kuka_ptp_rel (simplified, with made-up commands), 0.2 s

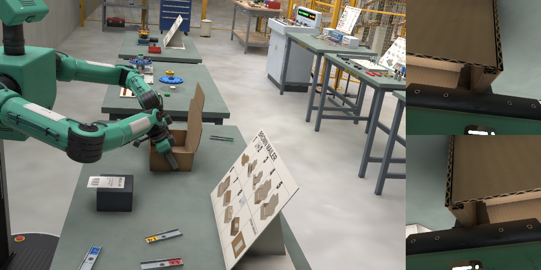R joints 82 27 -92 98 -124 72 -113, 669 -52 28, 48 9 -87, -18 98 0, 9. L joints 75 42 -84 110 50 -85 79, 627 184 26, 47 8 -88, -18 98 0, 10. Torso joints 581. Base. Camera 781 -1588 760, -1 93 -36, 100 4 8

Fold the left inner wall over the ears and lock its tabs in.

R: PTP_REL {A1 0.17, A2 0.12, A3 0.10, A4 0.12, A5 0.18, A6 0.11, A7 -0.09}
R: GRIP(8.9)
L: PTP_REL {A1 0.79, A2 -0.01, A3 0.65, A4 0.47, A5 0.97, A6 -1.03, A7 -0.21}
L: GRIP(8.7)
